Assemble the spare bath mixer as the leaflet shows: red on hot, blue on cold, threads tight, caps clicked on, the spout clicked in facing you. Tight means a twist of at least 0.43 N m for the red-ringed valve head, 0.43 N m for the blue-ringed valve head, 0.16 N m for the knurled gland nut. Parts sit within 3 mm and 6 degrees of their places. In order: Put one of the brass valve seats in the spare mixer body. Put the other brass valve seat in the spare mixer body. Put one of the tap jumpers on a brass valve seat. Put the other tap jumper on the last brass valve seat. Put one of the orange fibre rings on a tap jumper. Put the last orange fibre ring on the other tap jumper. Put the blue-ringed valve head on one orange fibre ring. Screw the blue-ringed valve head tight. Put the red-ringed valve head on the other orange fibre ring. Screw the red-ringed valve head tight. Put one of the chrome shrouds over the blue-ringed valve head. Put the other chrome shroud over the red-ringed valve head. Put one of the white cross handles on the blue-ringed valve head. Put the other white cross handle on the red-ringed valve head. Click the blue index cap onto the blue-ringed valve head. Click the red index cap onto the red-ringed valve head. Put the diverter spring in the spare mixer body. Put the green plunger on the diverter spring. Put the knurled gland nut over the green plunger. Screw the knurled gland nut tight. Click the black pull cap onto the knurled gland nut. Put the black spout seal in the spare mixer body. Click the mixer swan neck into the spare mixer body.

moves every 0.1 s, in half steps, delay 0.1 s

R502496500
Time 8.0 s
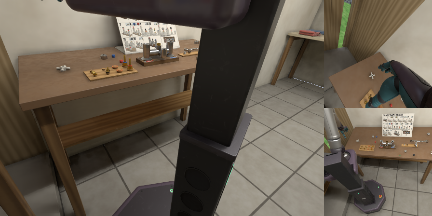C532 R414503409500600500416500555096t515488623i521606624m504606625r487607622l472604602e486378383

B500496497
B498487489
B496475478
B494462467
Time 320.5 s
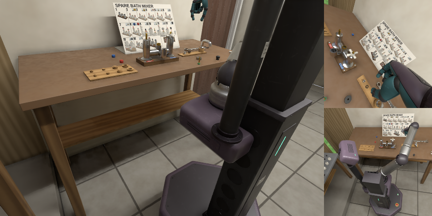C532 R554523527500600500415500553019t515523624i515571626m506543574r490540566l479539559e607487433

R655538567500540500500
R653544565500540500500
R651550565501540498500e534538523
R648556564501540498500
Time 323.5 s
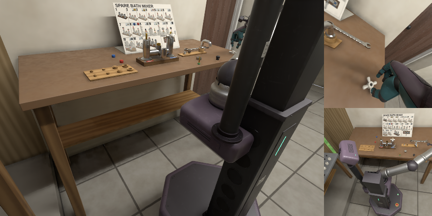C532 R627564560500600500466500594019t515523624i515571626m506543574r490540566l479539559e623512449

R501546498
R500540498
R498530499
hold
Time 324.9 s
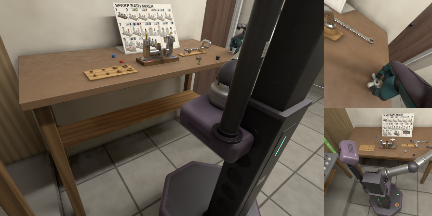C532 R627573560499600500466500594013t515527624i515567626m506543574r490540566l479539559e625515448

Rt500504500i500493500
Rt500500499i500499500
Rt500505498i501494498m500500499
Rt501511497i502489496m500500497r500500497l500500498
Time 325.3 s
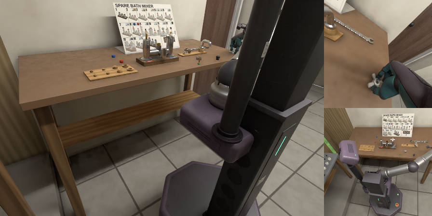C532 R627573560499600500466500594009t515529625i515563626m506543574r490540566l479539559e625515448

Rt501514496i502486495
R500496498i502488496m500500497r500500497l501500497
R498486499i502487496m500500497r500500497
R497474497m500500497r500500497l501501498
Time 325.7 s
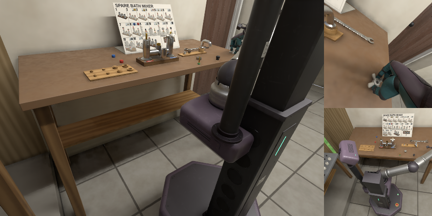C532 R627574560499600500466500594007t515531624i515562625m506544571r490540563l479539557e625515448

R488458493m500500497r500500497l500500498
R478446487502502500500m500500497r500500497l500500498
R460436478502504500500
R444430470500506500500m500500497r500501498l500501498
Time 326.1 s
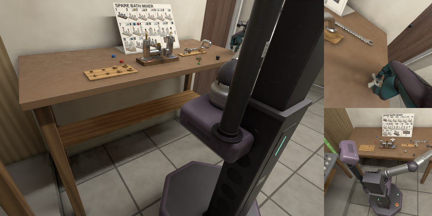C532 R626569559500600500466500594007t515531624i516562625m506544568r491540560l479539554e624512447

R423426458500508500500e473426453
R404426448500510500500m500500497r499501498l500501498e464416443
R383428439500512500500e450406434
R365432431500514500500e432400430
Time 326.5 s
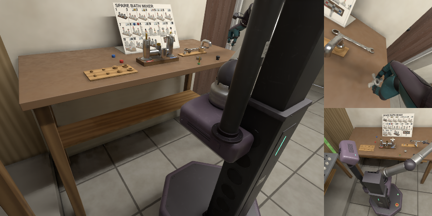C532 R615558554500600500470499595007t515531624i516562625m506544564r490541557l479540552e620501440

R353438423500516500500t502513497m500501499r500502499l500501499e417400427
R346442419498516500500e405404426
R341446418498518500500e394414426
R341450416498518500500e389424427
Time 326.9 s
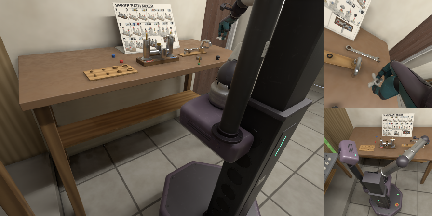C532 R593548543500600501478499597007t515531624i516562625m506545563r490542556l478541551e608485429

R339456416500518500500e384434426
R339458416500516500500e384444426
R339460416500516500500e387454430
R339462416500516500500e396466432
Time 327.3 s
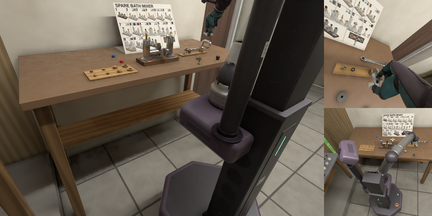C532 R568541530500600501487499599007t516531624i516562625m506545563r490543556l478542551e590473417

R336466415500518500500e410476439
R336468415498518500500
R338470414498518500500
R339472416500518500500
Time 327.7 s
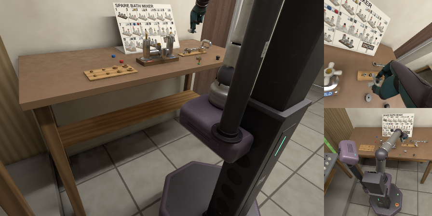C532 R542537517500600501497499600007t516531624i516562625m506545563r490543556l478542551e575469407

R339476416500518500500
R337478417500518500500
R337482417500516502500e497510568
R341486418500516502500
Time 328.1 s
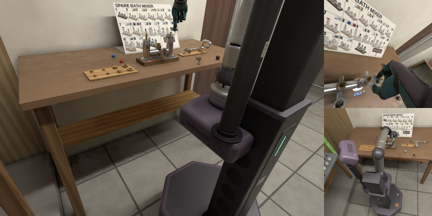C532 R516533504501600500506500600007t516531624i516562625m506545563r490543556l478542551e570468406

R355492425500516502500
R372498433500514500500
R404508448500512500500
R432514464
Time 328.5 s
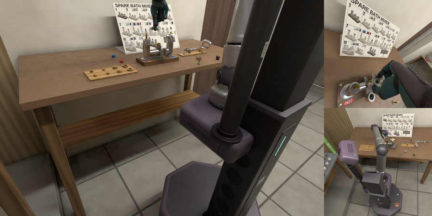C532 R492532492500600500515500599007t516531624i516562625m506545563r490543556l478542551e567471420

R464510480
hold
hold
R500498498
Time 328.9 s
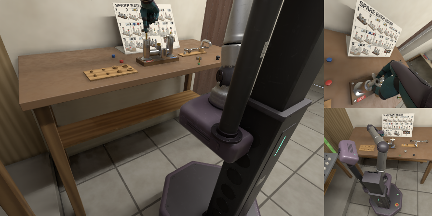C532 R483535487500600501518499598007t516531624i516562625m506545563r490543556l478542551e563473426

hold
hold
hold
R506498499
R506500501
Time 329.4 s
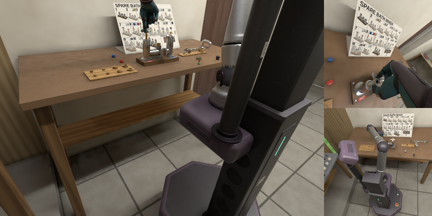C532 R483535487500600500518500598007t516531624i516562625m506545563r490543556l478542551e562473427

R506504501
R504508499
R504510499
R504510499
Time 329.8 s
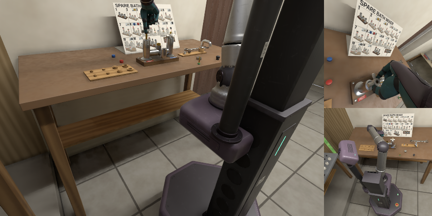C532 R483536487500600500518500598007t516531624i516562625m506545563r490543556l478542551e563473426

R504510499e500504510
R504512499
R504512499
R502512500
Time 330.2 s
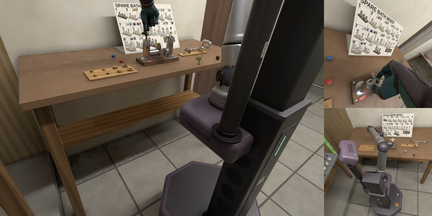C532 R483538487500600500518500598007t516531624i516562625m506545563r490543556l478542551e563473427

R502510500
R502510500
R502510500
R502512500
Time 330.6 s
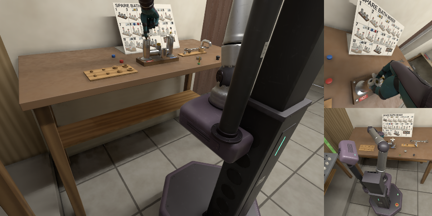C532 R483540487500600500518500598007t516531624i516562625m506545563r490543556l478542551e563473428

R502510500
R504506499t500513496
R504504499
R504502499
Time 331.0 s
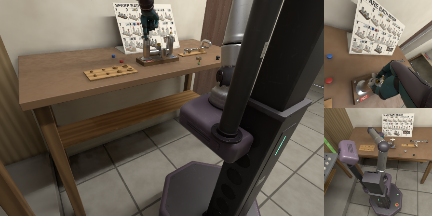C532 R483542487500600500518500598007t516531624i516562625m506545563r490543556l478542551e562474428

R502502500
R502502500
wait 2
Rt500510497i501490497
R504498501t500503499i500497499
R504496499t500499500i500501500
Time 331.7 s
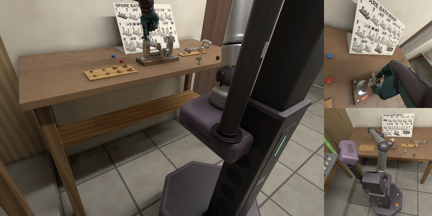C532 R483543487500600500518500598008t515530624i515562625m506545563r490543556l478542551e562474428

R504494499t500497500i500503500
R502478500t500495500i500505500
R500458500t500494500i500507500m500499505r500500503l500498504
R489426505500492500500m500499504r500499504l500499503
R471406509500482500500t500498500m500500506r500498507l501498506e498502509
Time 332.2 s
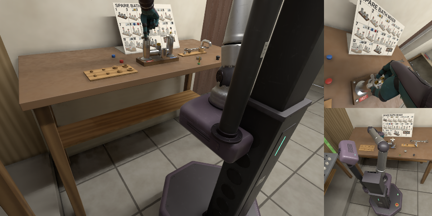C532 R483538488500600500517500598017t515524624i515569625m506544566r490542558l478540554e563473427

R436410523500460500500m500500506r500499504e487516540
R404436537500440500500m500500506r500501503l500500503e476532571
R379478547500424500500m500500502r500500502l500500502
R368516551500416502500m500500502l500500502
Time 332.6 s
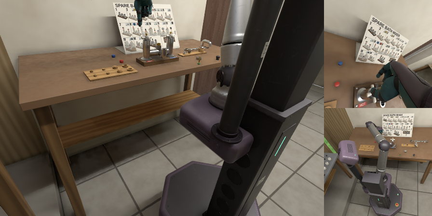C532 R472528491501600500496500600019t515523624i515571625m506544572r490542563l478539558e561475432

R364550552500414502500m500500502
R364578552500414502500r500500502
R372602548500418502500r500500502e441600610
R383618544500426502500r500499501e442608602
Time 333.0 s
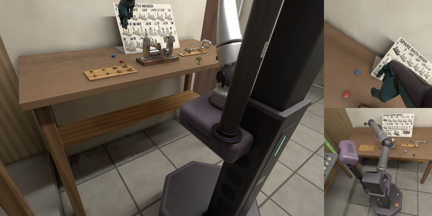C532 R451535500501600499451501587019t515523624i516571625m506543574r490541565l478539559e553485448

R405624534501440504500e450602586
R428618525501454504500e460588565
R454600515503470503500e476564545
R475576508
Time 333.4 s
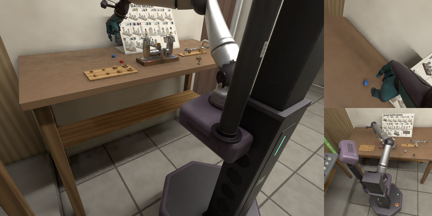C532 R435556506501600500425501566019t515523624i516571625m506544574r490540566l478539559e543504464

R490546502500492502500
R498522500
hold
hold
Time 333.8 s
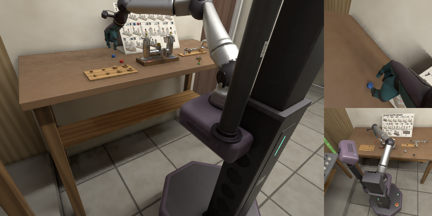C532 R434562506500600500423500563019t515523624i516571625m506544574r490540566l478539559e542506466

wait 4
R504496501
hold
hold
R504496499
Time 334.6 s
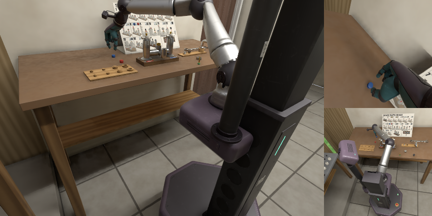C532 R434563506500600500423500563019t515523624i516571625m506544574r490540566l478539559e543506466

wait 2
R502486500
R502472500
R502454500
R502442500
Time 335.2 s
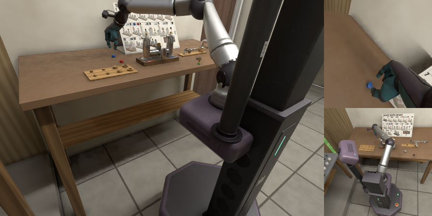C532 R434561506500600500423500563019t515523624i516571625m506544574r490540566l478539559e543506466

R501442498
R501450498
R501466498
hold
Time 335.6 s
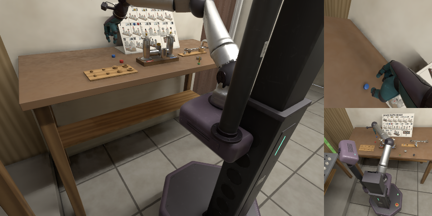C532 R434553506500600500423500563019t515523624i516571625m506544574r490540566l478539559e542504464

hold
hold
R504496499
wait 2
R501500498
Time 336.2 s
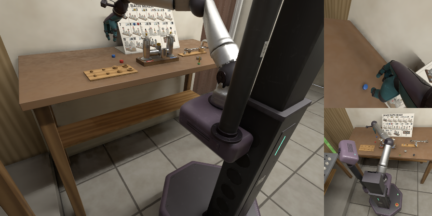C532 R434551506500600500423500563019t515523624i516571625m506544574r490540566l478539559e542503464

R501506494500498498500
R498514490499498496500e488500494
R496524482496496493500e480494486
R495532479496494491500e472486478
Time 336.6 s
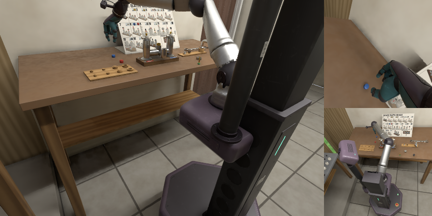C532 R434553505501600499422501563019t515523624i516571625m506544574r490540566l478539559e542503464

R494538475493492489500e468482470
R497540476493492489500e465480465
R499536478493494489500e462476460
R500532482496496491500e460474454
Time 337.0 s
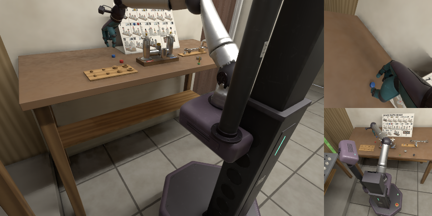C532 R433560501507600496420508559019t515523624i516571625m506544574r490540566l478539559e537501459

R503522487496498493500e460472450
R505512495e463472445
R505496503498502500500e465472445
R506484509501504504500e468472444
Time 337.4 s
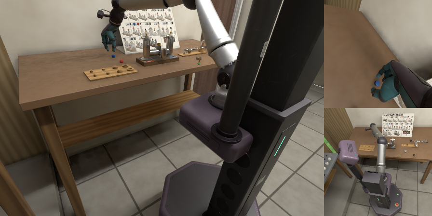C532 R433564499512599494420513558019t515523624i516571625m506544574r490540566l478539559e531496452

R506470515504504507500e473474445
R506462519506506509500e477476446
R505454521507506511500e480478449
R505450521507506513500e483480455
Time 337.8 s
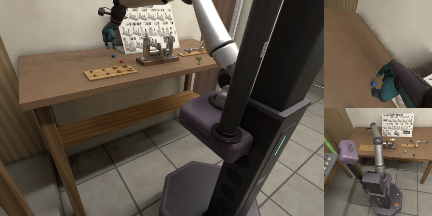C532 R433560502508600496421509560019t515523624i516571625m506544574r490540566l478539559e527492443

R505450519507504513500e487484462
R506456515507504511500e491488469
R505464513e493492479
R504474507503502505500e495496487
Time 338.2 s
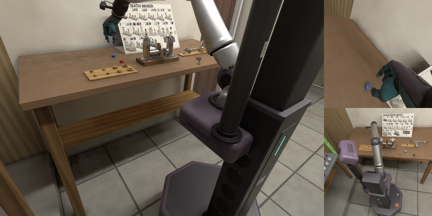C532 R433553505502600499422502562019t515523624i516571625m506544574r490540566l478539559e525489436

hold
R502490501
hold
hold
R505514503
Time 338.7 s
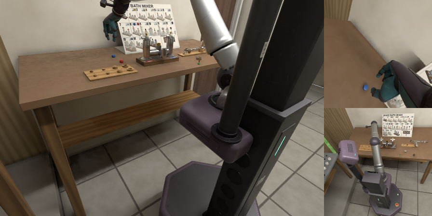C532 R433551506500600500422500563019t515523624i516571625m506544574r490540566l478539559e524488434

R507534504
R508560506
R507578504
R505586503
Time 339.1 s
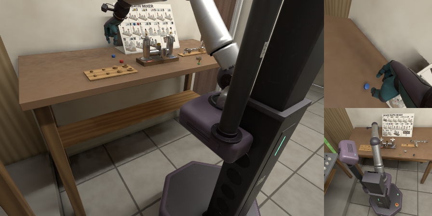C532 R434557507500600500422500563019t515523624i516571625m506544574r490540566l478539559e524488435

R504584501
R504566499
R504548499
hold
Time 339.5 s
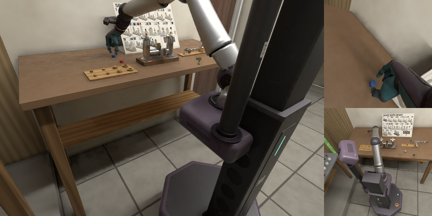C532 R434571507500600500422500563019t515523624i516571625m506544574r490540566l478539559e522491437

R502512500
hold
hold
hold
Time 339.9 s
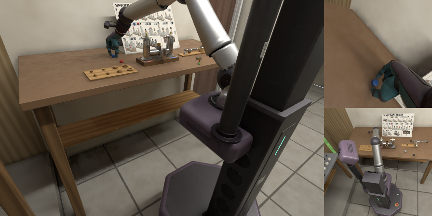C532 R434573507500600500422500563019t515523624i516571625m506544574r490540566l478539559e522492438

hold
Rt500504500i500496500
hold
Rt500504500
Rt500503500i500496500
Rt500503500i500496500
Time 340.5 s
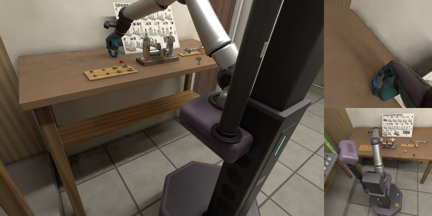C532 R434573507500600500422500563013t515527624i516567625m506544574r490540566l478539559e522492438

Rt500503500i500496500
Rt500503500i500496500
Rt500503500i500496500
Rt499501500i499500500
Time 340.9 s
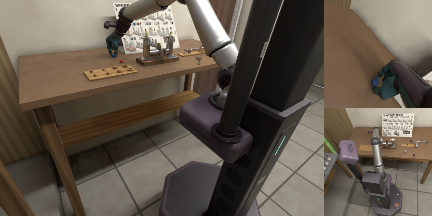C532 R434573507500600500422500563008t516530624i516563626m506544574r490540566l478539559e522492438

Rt500510497i501489496m500500499r500500499l500500499
Rt502521492i504478491m500500497r500500497l501500497
Rt504530487i506471486
Rm500500497r500500497
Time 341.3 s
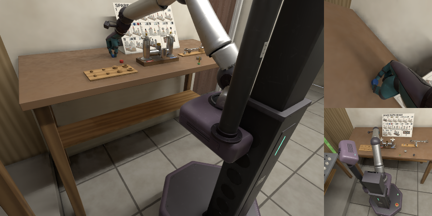C532 R434573507500600500422500563004t515533623i516561625m506544572r490540563l479539557e522492438

Rt504529487i505471486m500500497r500500497l501500498
Rm500500497l500500498
Rm500500497r500500497l500500498
R504490499m500500497r500500497l500500498
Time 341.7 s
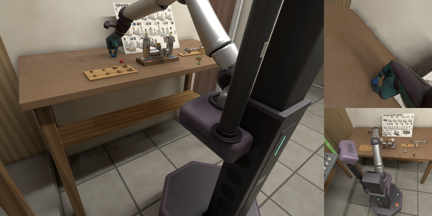C532 R434573507500600500422500563004t516533623i516561625m506544568r490540560l479539555e522492438

R504482499
R506466499m500500497r500501498l500501498
R510452500
R520436499500498500500t503530487i506469485m500500497
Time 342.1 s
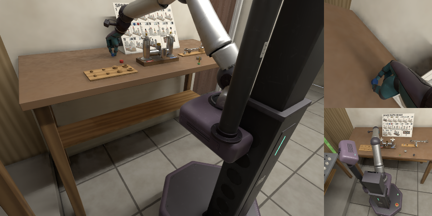C532 R435570507500600500422500563004t516533623i516561625m507544565r491540558l479540553e522491437

R535424500500494500500t503530486m500501498r499501499l500501499
R556412501500490500500
R579406502500486500500i506469484r499501499l500501499
R601402501500482500500
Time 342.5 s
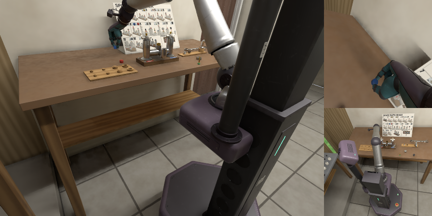C532 R442557507500600500420500559004t515533623i516561625m507545563r490541557l478541551e530485435

R624404502500478500500
R642408502498476500500t504530486r500502499
R656414501498472500500
R664422501500470500500
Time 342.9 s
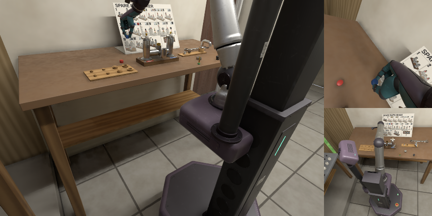C532 R459544508500600500414500551004t515533623i516561625m507545563r490543556l478542551e542479433

R671432501500470500500
R675442502500468500500
R677452502498468500500
R669464502498470499500
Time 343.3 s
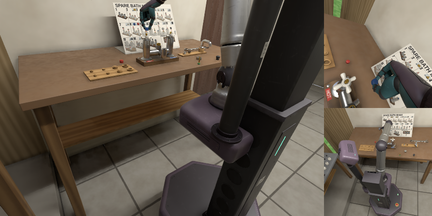C532 R489533508500600501406499534004t515533623i516561625m507545563r490543556l478542551e560473425

R654478501498472500500
R626494502500478500500
R591510501500484500500
R558514501500490498500
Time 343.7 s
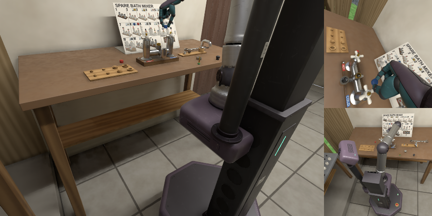C532 R509531508499600501402499522004t515533623i516561625m507545563r490543556l478542551e565472423

hold
R514504499
hold
hold
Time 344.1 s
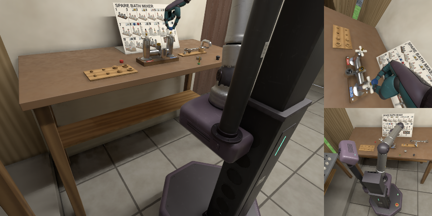C532 R514533509500600500402500519004t515533623i516561625m507545563r490543556l478542551e566472423

hold
R502498500
R502500500
R502502500
R502506500
R502508500
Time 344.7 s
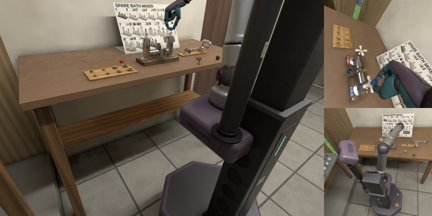C532 R514534509500600500402500519004t515533623i516561625m507545563r490543556l478542551e566472423

R502510500
R502510500t505530486
R501510498
R501510498
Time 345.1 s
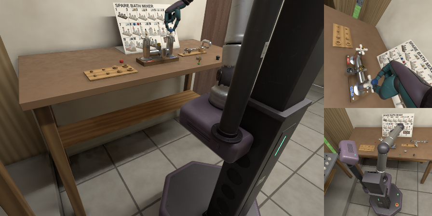C532 R514536509500600500402500519004t515533623i516561625m507545563r490543556l478542551e566472423

R501508498
R502506500
R502504500
R502504500
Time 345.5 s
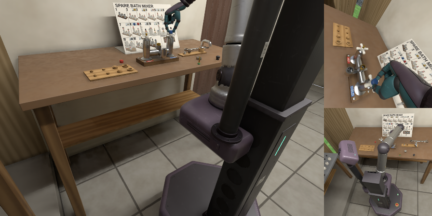C532 R514537509500600500402500519004t516534623i516561625m507545563r490543556l478542551e567472424

R501504498
R501506498
R501508498
R501510498
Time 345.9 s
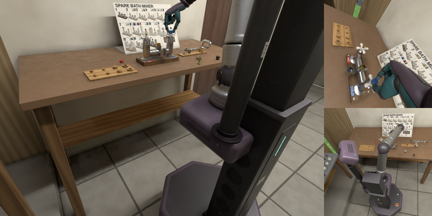C532 R514538509500600500402500519004t516534623i516561625m507545563r490543556l478542551e567472424

R501510498
R501510498
R501512498
R501512498
hold
